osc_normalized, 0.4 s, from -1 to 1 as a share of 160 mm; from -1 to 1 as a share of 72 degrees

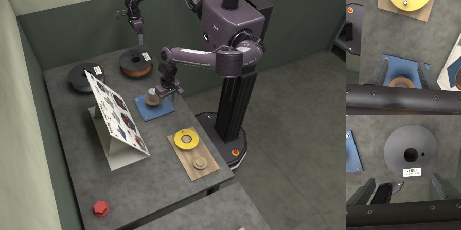R 421 -292 251, 0 0 -100, -1 -100 0, 110. L 429 131 148, 0 0 -100, 99 16 0, 56. Base. Camera 808 977 1173, -28 -57 -77, -90 43 1

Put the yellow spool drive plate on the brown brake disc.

[-0.002, 0.000, 0.001, 0.000, 0.000, 0.000, -1.00, -0.100, 0.520, -0.260, -0.007, 0.000, -0.100, 0.36, 0.000, 0.000, 0.000]
